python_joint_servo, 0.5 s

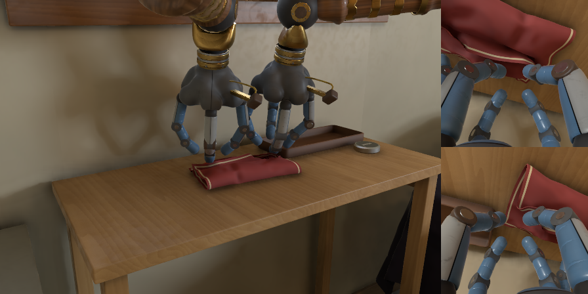R joints 2 29 -80 78 16 -76 -4, 510 200 818, 25 8 -97, 15 98 12, 44, tips 0 -32 179, 32 0 179, 0 32 178, -32 0 179. L joints -65 -33 49 107 19 -71 10, 485 345 818, 26 1 -97, -95 17 -25, 44, tips 0 32 179, 32 0 179, 0 -32 179, -32 0 179. Torso joints 579. Base. Camera -301 459 1059, 94 -16 -29, -17 -98 -1
right.servo_j([0.039, 0.506, -1.403, 1.367, 0.272, -1.331, -0.077])
right.gripper.move(0.044)
right.move_thumb(0.000, -0.032, 0.179)
right.move_index(0.032, 0.000, 0.179)
right.move_middle(0.000, 0.032, 0.178)
right.move_ring(-0.032, 0.000, 0.179)
left.servo_j([-1.134, -0.570, 0.863, 1.874, 0.325, -1.240, 0.167])
left.gripper.move(0.044)
left.move_thumb(0.000, 0.032, 0.179)
left.move_index(0.032, 0.000, 0.179)
left.move_middle(0.000, -0.032, 0.179)
left.move_ring(-0.032, 0.000, 0.179)
torso.move(0.579)
base.move(0.000, 0.000, 0.000)

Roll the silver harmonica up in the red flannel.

right.servo_j([-0.085, 0.593, -1.302, 1.223, 0.441, -1.335, -0.133])
right.move_thumb(0.000, -0.031, 0.179)
right.move_index(0.031, 0.000, 0.179)
right.move_middle(0.000, 0.032, 0.179)
right.move_ring(-0.032, 0.000, 0.178)
left.servo_j([-1.272, -0.484, 1.058, 1.787, 0.363, -1.385, 0.084])
